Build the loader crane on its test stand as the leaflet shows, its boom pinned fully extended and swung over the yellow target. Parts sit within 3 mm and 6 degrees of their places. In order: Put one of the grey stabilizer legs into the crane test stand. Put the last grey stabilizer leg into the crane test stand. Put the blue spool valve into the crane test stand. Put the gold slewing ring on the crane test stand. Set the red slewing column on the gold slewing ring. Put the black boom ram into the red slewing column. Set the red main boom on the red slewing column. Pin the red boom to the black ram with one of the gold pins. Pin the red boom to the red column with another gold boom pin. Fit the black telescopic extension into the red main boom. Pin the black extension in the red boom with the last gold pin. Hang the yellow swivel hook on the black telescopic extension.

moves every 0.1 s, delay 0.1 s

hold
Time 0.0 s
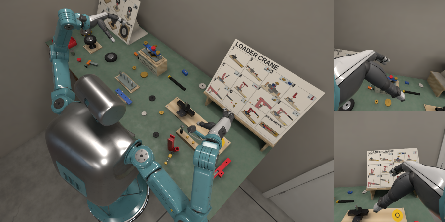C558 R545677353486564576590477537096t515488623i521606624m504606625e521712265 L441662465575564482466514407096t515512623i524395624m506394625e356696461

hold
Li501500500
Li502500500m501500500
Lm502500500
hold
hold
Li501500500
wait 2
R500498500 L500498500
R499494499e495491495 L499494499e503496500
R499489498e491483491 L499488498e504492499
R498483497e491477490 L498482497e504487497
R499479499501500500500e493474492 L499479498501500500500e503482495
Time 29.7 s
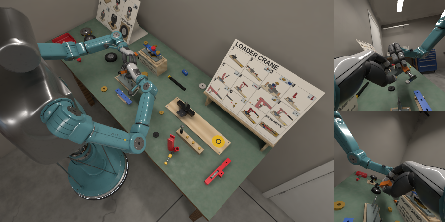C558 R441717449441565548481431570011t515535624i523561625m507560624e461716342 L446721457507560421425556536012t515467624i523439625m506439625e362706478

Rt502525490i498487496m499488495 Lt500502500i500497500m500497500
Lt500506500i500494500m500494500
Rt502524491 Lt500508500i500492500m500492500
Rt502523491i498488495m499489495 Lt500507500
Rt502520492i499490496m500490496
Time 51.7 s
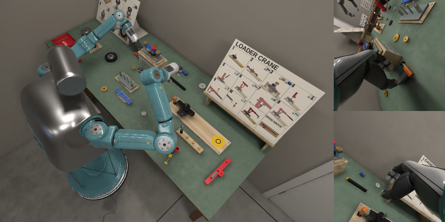C558 R508698424518594528571468563034t515522624i524571625m506571625e498707341 L451742530523596518439499579034t515478624i524429625m507428625e373720508

L502511503
L505522506500501500500
L506527506
L506524505
R499500500501500500500 L505518503
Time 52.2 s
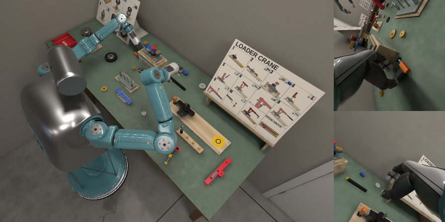C558 R508698424518595527571469563034t515522624i524571625m506571625e498707341 L453750532523596518440499580034t515478624i524429625m507428625e375722507

L503513503
R500500500 L501507502
hold
hold
Lt500498500i500502500m500502500
Lt500492500i500508500m500508500
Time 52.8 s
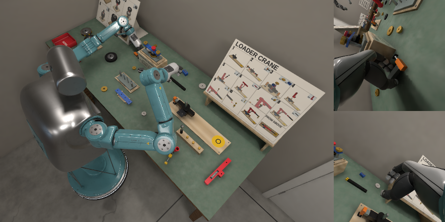C558 R508698424518594528571468562034t515522624i524571625m506571625e498707340 L454755533523596518440500580034t515478624i524429625m507428625e376724506

Lt500489500i500511500m500511500
Lt501495499i500502499m500501499
L500501500500500500500t502482495i499509497m499507497
L500501500t504469487i498515495m499514494
Lt505463481i497520493m499519492
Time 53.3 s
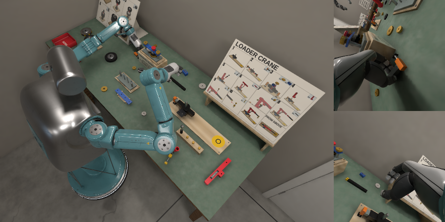C558 R508698424518594528571468562034t515522624i524571625m506571625e498707340 L454755533523596518440500580012t516464623i523438624m506437624e376724506

Lt503471486i498516494m499515494
Lt503470485i498517494m499515493
hold
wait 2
Lt503472487i498515494m500514494
Lt502474487m500513494
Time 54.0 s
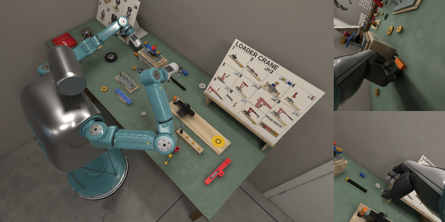C558 R508698424518594528571468562034t515522624i524571625m506571625e498707340 L454755533523596518440500580009t516463623i524439625m506439624e376724506

Lt502474488
Lt502475489i497514495m499512495
Lt502476489i497513495
Lt502477490
R501502492499501500500 L500494500i499512495m500511495
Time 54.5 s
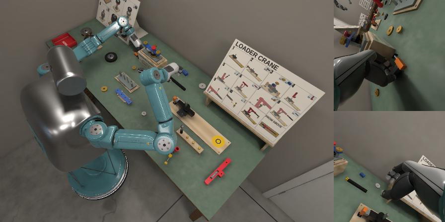C558 R508698424518594528571468562034t515522624i524571625m506571625e498707340 L454755533523596518440500580010t516464623i523439625m506439624e376724506

R501504477499503500500 L500482500
R501506462499503499500 L498470499499499499500i499513495
R500507451 L492464497498497499500
R497506447500498499500 L482461496495493499500
R492505448502493498500 L472460494492489499500e469498513
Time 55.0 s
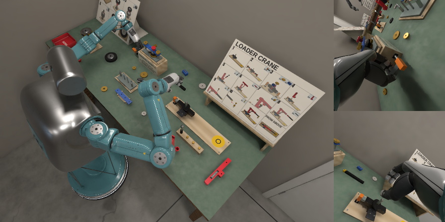C558 R508701407520594527573468561034t515522624i524571625m506571625e495708327 L452742532523596517437502578010t516464623i524439624m507439624e375720507

R487502456504488497500 L464460492490487498500
R484499469506484497500 L462461490489486498500
R484498483506483497500 L462462489488485498500
R484497494506483497500 L464464488488485499500
R484498502506482497500 L465467486488486499500
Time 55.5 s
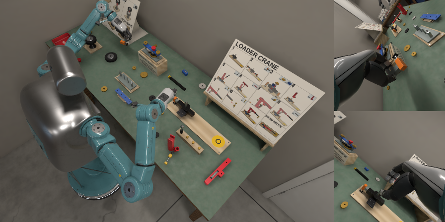C558 R501701391517591539554458573034t515522624i524571625m506571625e472703292 L433722527524597505420517558010t516464623i524439624m507439624e357721513

R484498507506482497500 L467469484487486499500
R484499513505482496500 L471473481487486499500
R483500518503482495500 L477479478487486500500
R482502524502482494500 L484487475486486501500
R481503530501483493500 L492496471486487502500
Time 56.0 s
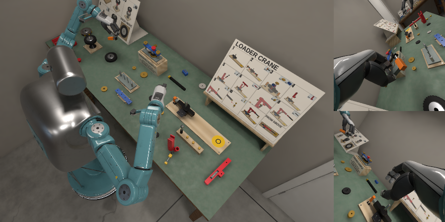C558 R492700396510586550528450582034t515522624i524571625m506571625e467703289 L419709518526596492410527534010t516464623i524439624m507439624e342721514

R481506537498484493500 L503506466486488503500
R482509543496484492500 L515515462486488506500
R484513548493486492500e546513560 L524522461487489508500
R485516550490489491500 L530525462488491509500
R487515545490493492500 L533525464489492510500
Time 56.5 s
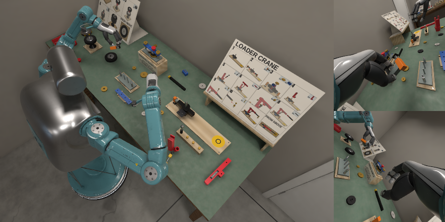C558 R482705419508588546494454589034t515522624i524571625m506571625e487709310 L424714497520594473403522504010t516464623i524439624m507439624e339725513

R491513535491496494500 L535524465489492510500
R495509521494498496500 L536522465489491511500
R497504510 L535520465489491512500
L534517467489491512500
R501500500500500500500 L533515468489491512500
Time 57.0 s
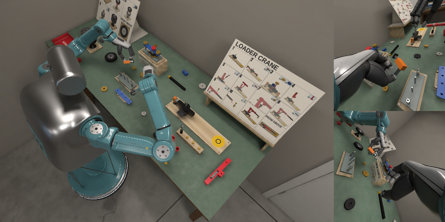C558 R479710431512592536486466593034t515522624i524571625m506571625e497710333 L442726478506590457401500487010t516464623i524439624m507439624e357728511

L531512470489491512500
R500500500 L529509471489491512500e534496488
L527507472489490512500e531495487
L526505473489490512500e530496486
L524503474489490512500
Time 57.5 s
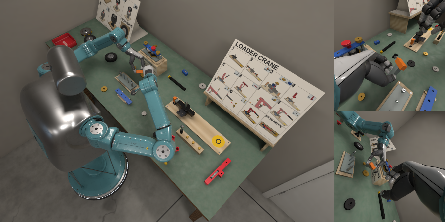C558 R479710431513592536486466593034t515522624i524571625m506571625e497710333 L457731462495580440407474473010t516464623i524439624m507439624e376727505

L523502475489491512500
L521499475489491511500
L520498475489490511500
L518497476489490512500
L517496477489490512500
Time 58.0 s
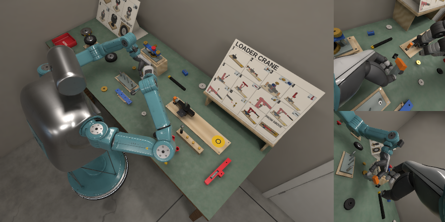C558 R479710431513592536486466593034t515522624i524571625m506571625e497710333 L468731448491564424421449466010t516464623i524439624m507439624e390724496

L515496480491491510500
L511497485493493508500
L506498490495496505500
L503498495498498502500m499512494
hold
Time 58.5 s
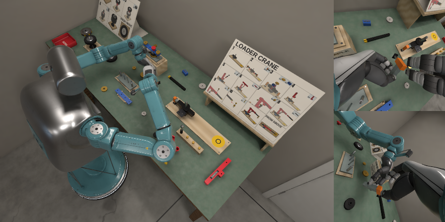C558 R479710431512592536486466593034t515522624i524571625m506571625e497711333 L474729439492552415434433466010t516464623i524439624m507439624e398722489

hold
hold
R502510503500501500500
R505520506
R505524508500501500500
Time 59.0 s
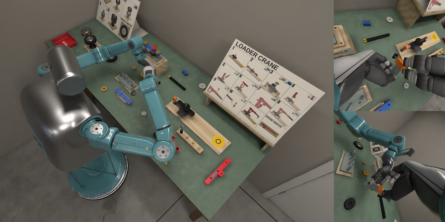C558 R479713432513592536486466593034t515522624i524571625m506571625e497711333 L474728439492552415434433465010t516464623i524439624m507439624e399722488

R504522508
R502518507e499504500
R502513505
hold
R500502501
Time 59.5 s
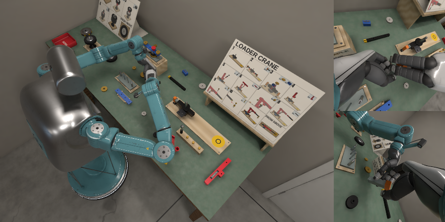C558 R481722436513592536487466593034t515522624i524571625m506571625e497715333 L474728439492552415434433465010t516464623i524439624m507439624e399722488

hold
Rt500506500i500496500m500495500
Rt500511500i500490500m500489500
Rt500511500i500489500m500489500
Rt501504499i500499500m500498499
Rt502517495i499493498m500492497
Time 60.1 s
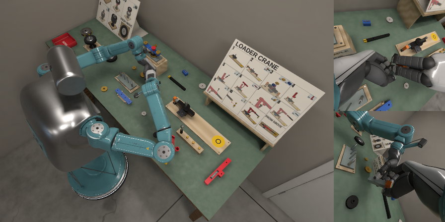C558 R481722436513592536487466593017t515531624i524563625m506562625e497715333 L474728439492552415434433465010t516464623i524439624m507439624e399722488

Rt504531486i498486495m499486493
Rt505538480i497480493m499480491
Rm499481490
hold
Rt504533483i498484493m496482491
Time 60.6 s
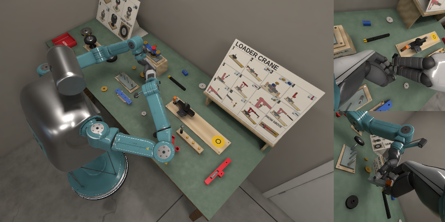C558 R481722436513592536487466593010t516536623i523561625m508561624e497715333 L474728439492552415434433465010t516464623i524439624m507438624e399722488

Rt503529487i498487495m495485494 Lt503476490i497513495m499513494
Rt503524490i498489496m496487495
Rt503520492i498491497m499489495
Rt503517494i499493498m499491496
Rt502515495i499495498m499492497
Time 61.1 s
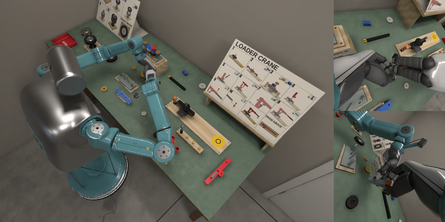C558 R481722436513592536487466593010t515535624i523560625m507561625e497715333 L474728439492552415434433465010t516464623i523439624m507439624e399722488

Rt502514495m499493497
hold
Rt503518494i499493498m500491496 Lt502481493i498511497m499510496
Rt503521492i499491497m500489495 Lt501494498i499504499m500503499
Rt503523491i499490497 Lt500501500i500499500m500499500
Rt503524490m499487494 Lt500501500i500499500m500499500
Rt503523491 Lt500501500i500498500m500498500
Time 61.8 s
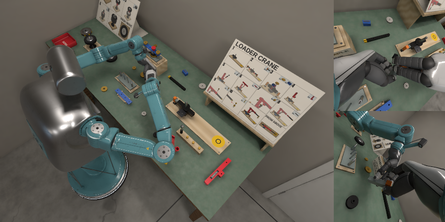C558 R481722436513592536487466593011t515535624i523561625m507561625e497715333 L474728439492552415434433465012t516465623i523438625m507438625e399722488

Rt503522492m498488495 Lt500502500i500498500m500498500
Rt502521492i499491497 Lt500508500i500494500m500494500
Rt502520492i499492497m499489495 Lt500511500i501492500m500492500
Rt502518494m500491496 Li501494500m500494500
Rt502517494i499493498 Lt499505501
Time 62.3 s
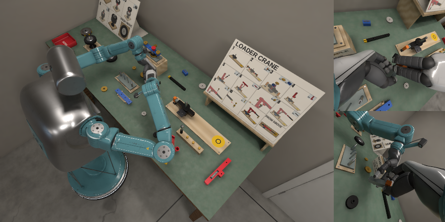C558 R481722436513592536487466593010t516535624i524561625m506560625e497715333 L474728439492552415434433465025t516472624i523432625m507431625e399722488

Rt501516494 Lm500500501
Ri499494498m499492496
Rt501515495
hold
Rt501517494i499493498m500491496
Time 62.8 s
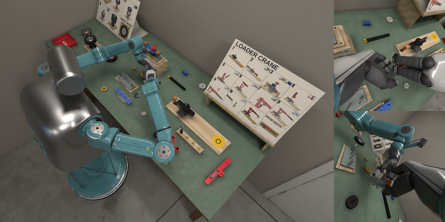C558 R481722436513592536487466593011t516535624i523561625m506560625e497715333 L474728439492552415434433465033t515477624i524429625m507429626e399722488

Rt501519493i499492497
Rm500490496 L501497506
L502490517
L502485524
L502485524
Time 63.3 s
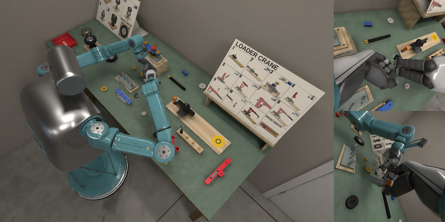C558 R481722436513592536487466593011t516535624i523561625m507560625e497715333 L474727442492552415434433465033t515477625i524429625m507429626e398720489

R508499495500502502500 L501489517
R522497487499506506500 L501494509
R534495478499509510500
R541493471499511513500
R543491466498511514500
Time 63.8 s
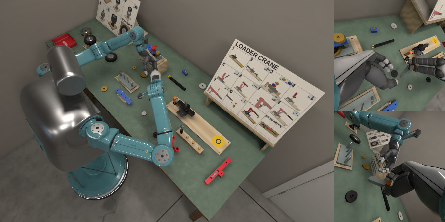C558 R489721431508594534496466594011t516535624i524561625m507560625e495715327 L475722450492552415434433465033t515477625i524429625m507429626e398716490

R542488462498511514500
R538487459498510515500
R534486456497509515500
R530487453497508515500
R526488451498508515500
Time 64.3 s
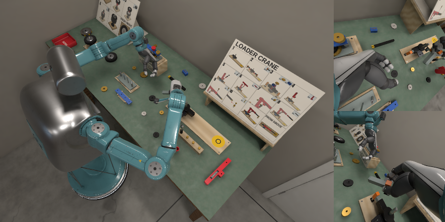C558 R509716410489594531522472593011t516535624i524561625m507560625e490712314 L475722450492552415434433465033t515477625i524429625m507429626e398716490

R525496451497508516500
R526507453497509516500
R530520461497511515500
R534530471497513513500
R537538482497514511500
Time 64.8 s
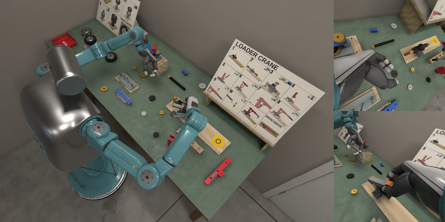C558 R522716386468589531543484589011t516535624i524561625m507560625e484710304 L475722450492552415434433465033t515477625i524429625m507429626e398716490

R538541489498514509500
R539541495498514508500
R539541498499514507500t502518493i499493498
R534537500499513505500e509508513
R526528501499510503500
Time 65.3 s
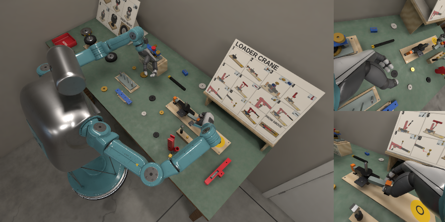C558 R542736381461584538566497575011t516535624i524561625m507560625e486714308 L475722450492552415434433465033t515477625i524429625m507429626e398716490

R517516501500507502500
R508508501
R503503500
R501500501499501499500
hold
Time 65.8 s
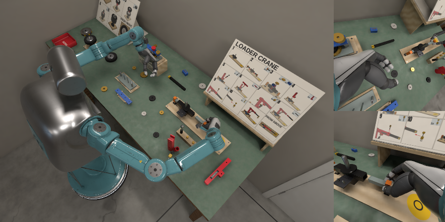C558 R550745381462583541573500568011t516535624i524561625m507560625e488716312 L475722450492552415434433465033t515477625i524429625m507429626e398716490

R500499500500500500500
Rt501517494
hold
R499500501
R495500504503499498500
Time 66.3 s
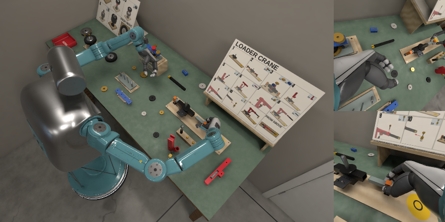C558 R550745381462583541574500568011t516535624i524561625m507560625e488716312 L475722450492552415434433465033t515477625i524429625m507429626e398716490

R492499507505498497500
R492499506
R494499505
R495500505501500500500
R497500504
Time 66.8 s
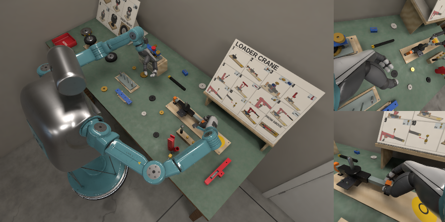C558 R547745384464582544572495569011t516535624i524561625m507560625e487716309 L475722450492552415434433465033t515477625i524429625m507429626e398716490

R498500502
R499500501
hold
hold
R495500505500500501500
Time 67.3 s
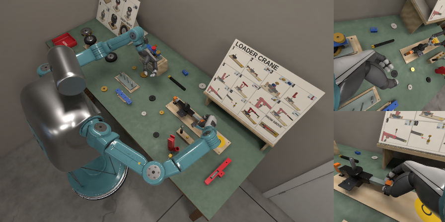C558 R546745385464582545572494569011t516535624i524561625m507560625e486716309 L475722450492552415434433465033t515477625i524429625m507429626e398716490

R491500510
R489500512501500501500
R489500511t500516494i499493498
R491500510501500501500
R493500507
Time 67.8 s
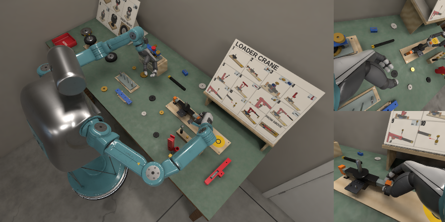C558 R541745390463581546573495569011t516535624i524561625m507560625e486716308 L475722450492552415434433465033t515477625i524429625m507429626e398716490

R496500504
hold
R499499501
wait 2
Rt500512496i500495498m499492496
Rt500504499i500498500m500497499
Rt500499500i500501500m500501500
Rt500499500i500501500
Rt500499500i500502500m500502500
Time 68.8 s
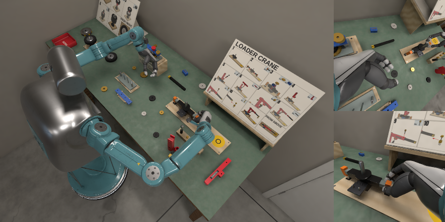C558 R540745392462581546573495569013t515534624i524562625m507561625e486716308 L475722450492552415434433465033t515477625i524429625m507429626e398716490

R500501500t500498500i500502500m500502500
Rt500494500i500506500m500506500
Rt500490500i500508500m500509500
Ri500506500
Rm499504500
